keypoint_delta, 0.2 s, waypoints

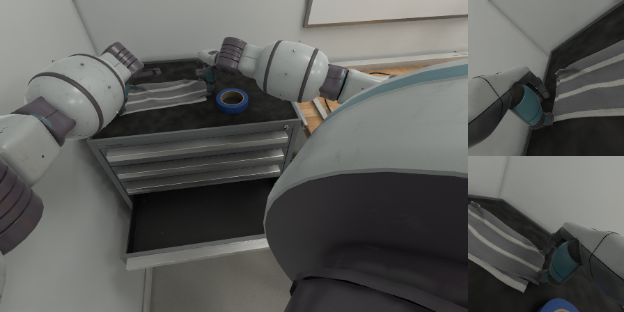R -102 527 808, -17 95 26, -36 -30 88, 45, tips 22 25 153, 30 91 154, 6 91 154. L -401 532 680, -27 96 -2, 61 16 -78, 40, tips 21 -28 153, 30 -89 155, 6 -89 154. Camera 1518, 0 76 64, 100 0 0

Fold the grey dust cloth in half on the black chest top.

R502503499502501496498499504t499497500i500499500m500500500 L499509500503501495492497509t505508501
